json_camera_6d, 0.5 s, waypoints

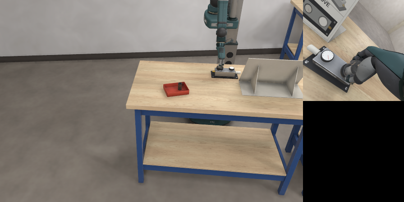R 526 -275 2129, 5 73 68, -14 68 -72, 41, tips 14 16 124, 21 72 125, 4 72 125. Base. Camera 1960, -1 -82 -58
{"arm": {"position": [0.526, -0.275, 2.129], "rotation": [0.990, 0.057, -0.131, -0.135, 0.677, -0.723], "gripper": 0.041, "thumb": [0.014, 0.016, 0.124], "index": [0.021, 0.072, 0.125], "middle": [0.004, 0.072, 0.125]}, "base": [0.000, 0.000, 0.000]}

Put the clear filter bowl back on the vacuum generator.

{"arm": {"position": [0.527, -0.276, 2.130], "rotation": [0.960, 0.076, -0.270, -0.250, 0.670, -0.699], "gripper": 0.026, "thumb": [0.017, 0.030, 0.122], "index": [0.020, 0.064, 0.123], "middle": [0.004, 0.065, 0.123]}, "base": [0.000, 0.000, 0.000]}
